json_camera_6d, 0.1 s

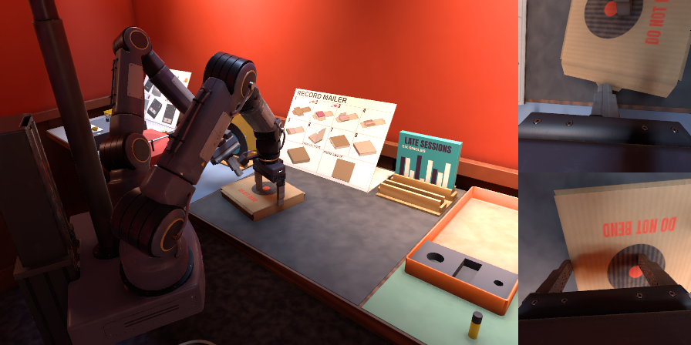R 32 68 1194, 3 87 49, -56 -39 73, 104. L -72 0 1334, 55 80 23, -69 59 -41, 0. Base. Camera 623, -6 -90 -43
{"right": {"position": [0.032, 0.068, 1.194], "rotation": [-0.828, 0.294, -0.477, -0.559, -0.388, 0.733], "gripper": 0.104}, "left": {"position": [-0.072, 0.000, 1.334], "rotation": [0.471, -0.066, -0.880, -0.691, 0.593, -0.414], "gripper": 0.000}, "base": [0.000, 0.000, 0.000]}

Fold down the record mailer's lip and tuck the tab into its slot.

{"right": {"position": [0.032, 0.071, 1.196], "rotation": [-0.829, 0.293, -0.477, -0.559, -0.385, 0.735], "gripper": 0.104}, "left": {"position": [-0.067, 0.012, 1.335], "rotation": [0.506, 0.053, -0.861, -0.709, 0.594, -0.380], "gripper": 0.000}, "base": [0.000, 0.000, 0.000]}
